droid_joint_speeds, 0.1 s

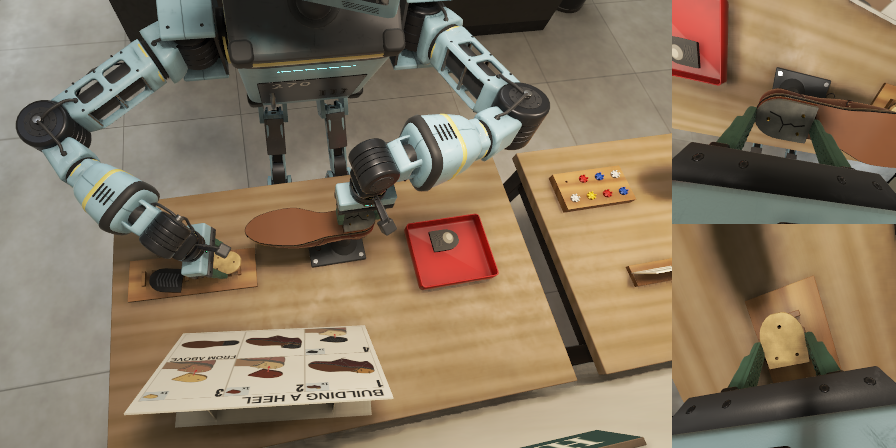R joints 104 63 -86 108 -86 69 -40, 481 -271 830, 2 33 -95, 99 -13 -2, 56. L joints 128 21 -88 101 -80 93 -100, 470 49 979, 0 0 -100, 1 -100 0, 72. Torso joints 380. Base. Camera 787 -106 1751, -37 12 -92, 17 98 6

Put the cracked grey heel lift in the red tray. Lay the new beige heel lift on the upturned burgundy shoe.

[0.04, 0.01, 0.03, 0.00, 0.05, 0.08, -0.01, 0.58, 0.04, 0.00, 0.03, -0.01, 0.04, 0.04, -0.01, 0.43, 0.000, 0.000, 0.000, 0.00]
